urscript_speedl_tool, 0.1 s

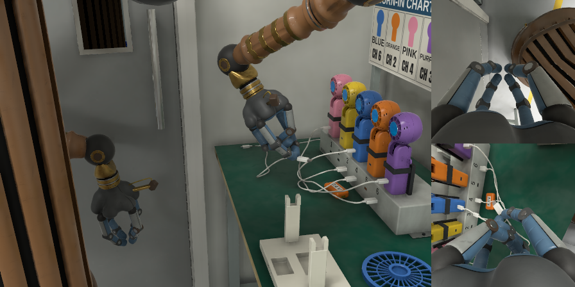R 181 468 1056, 51 81 -29, -71 59 39, 0, tips 0 34 114, 9 -1 177, -1 -7 140, -11 -1 178. L -275 716 1075, 13 99 9, 82 -6 -57, 16, tips 0 18 179, 18 0 178, 0 -18 179, -17 0 178. Base. Camera 1386, -1 38 93, 100 4 0

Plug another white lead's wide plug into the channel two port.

speedl(in_tool([-0.135, -0.036, -0.009, 0.01, -0.61, -0.85]), a=5) # right
rq_move(255) # right
set_thumb([0.000, 0.000, 0.000]) # right
set_index([0.000, 0.000, 0.000]) # right
set_middle([0.000, 0.000, 0.000]) # right
set_ring([0.000, 0.000, 0.000]) # right
speedl(in_tool([0.000, 0.000, 0.000, 0.00, 0.00, 0.00]), a=5) # left
rq_move(234) # left
set_thumb([0.000, 0.000, 0.000]) # left
set_index([0.000, 0.000, 0.000]) # left
set_middle([0.000, 0.000, 0.000]) # left
set_ring([0.000, 0.000, 0.000]) # left
set_base([0.000, 0.000, 0.00])
